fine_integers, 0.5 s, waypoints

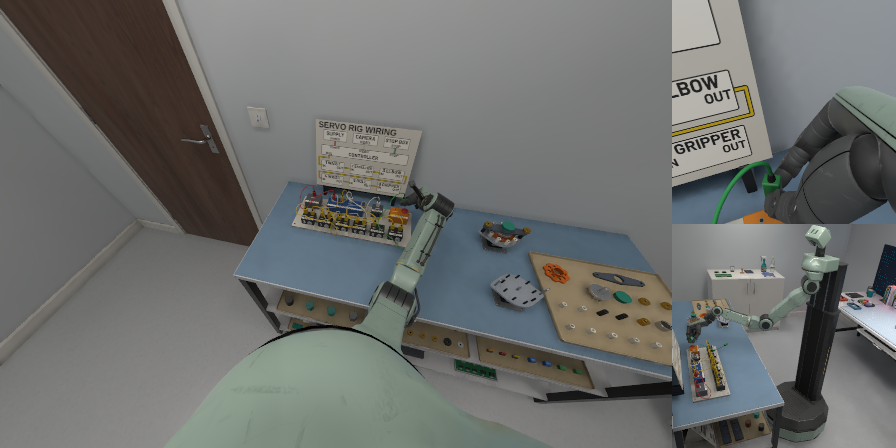R 750 -392 111, 50 39 -77, 59 -81 -3, 0, tips 19 44 148, 22 68 150, 8 54 76, -14 51 68. Base. Head -8 50. Camera 107 -10 777, 64 -9 -76, -13 -99 0
75026,-39197,11122,-26211,-8321,-9270,0,1914,4353,14789,2171,6770,14990,830,5359,7577,-1426,5135,6767,0,0,0,-1328,8685

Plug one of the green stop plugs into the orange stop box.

75072,-39185,10997,-26244,-8270,-9292,29,2381,5517,14503,2348,5480,14542,830,5459,7477,-1426,5235,6667,0,2,0,-1307,8692
